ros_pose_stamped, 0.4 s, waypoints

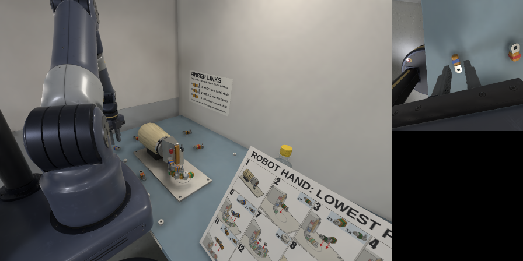R 246 437 53, 1 0 -100, 93 37 1, 27. Base. Camera 37 -369 500, 60 66 -46, 75 -66 3
pose: {position: {x: 0.2457, y: 0.4375, z: 0.0527}, orientation: {x: 0.559, y: 0.829, z: 0.003, w: 0.002}}
gripper: {position: 0.0268}
base: {forward: 0.0000, left: 0.0000, turn_left: 0.000}

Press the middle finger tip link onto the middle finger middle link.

pose: {position: {x: 0.2433, y: 0.4361, z: 0.0138}, orientation: {x: 0.562, y: 0.827, z: 0.003, w: 0.002}}
base: {forward: 0.0000, left: 0.0001, turn_left: 0.000}
